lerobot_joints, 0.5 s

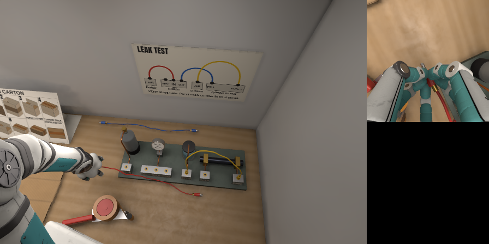R joints -37 25 134 59 8 41, 385 288 171, 14 26 -95, 49 -86 -16, 14, tips 0 -11 143, 11 -3 142, 13 11 144, -13 11 144, -10 -3 142. Torso joints 788. Base. Camera 235 -199 1069, 49 19 -85, 37 -93 0
{"j1.pos": -37.5, "j2.pos": 25.3, "j3.pos": 134.4, "j4.pos": 59.3, "j5.pos": 8.1, "j6.pos": 40.8, "grip.pos": 9, "thumb_x.pos": 0.0, "thumb_y.pos": -11.0, "thumb_z.pos": 143.1, "index_x.pos": 10.8, "index_y.pos": -3.2, "index_z.pos": 141.8, "middle_x.pos": 13.3, "middle_y.pos": 10.9, "middle_z.pos": 143.7, "ring_x.pos": -13.3, "ring_y.pos": 11.5, "ring_z.pos": 143.8, "little_x.pos": -10.0, "little_y.pos": -2.6, "little_z.pos": 141.9, "t1.pos": 787.7, "forward.pos": 0.0, "left.pos": 0.0, "turn_left.pos": 0.0}

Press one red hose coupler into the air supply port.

{"j1.pos": -41.3, "j2.pos": 24.2, "j3.pos": 138.0, "j4.pos": 60.8, "j5.pos": -6.1, "j6.pos": 38.0, "grip.pos": 0, "thumb_x.pos": 0.0, "thumb_y.pos": -9.4, "thumb_z.pos": 142.3, "index_x.pos": 8.3, "index_y.pos": -2.9, "index_z.pos": 140.4, "middle_x.pos": 6.1, "middle_y.pos": 8.0, "middle_z.pos": 140.4, "ring_x.pos": -6.5, "ring_y.pos": 9.2, "ring_z.pos": 141.1, "little_x.pos": -7.3, "little_y.pos": -2.4, "little_z.pos": 140.5, "t1.pos": 787.6, "forward.pos": 0.0, "left.pos": 0.0, "turn_left.pos": 0.0}
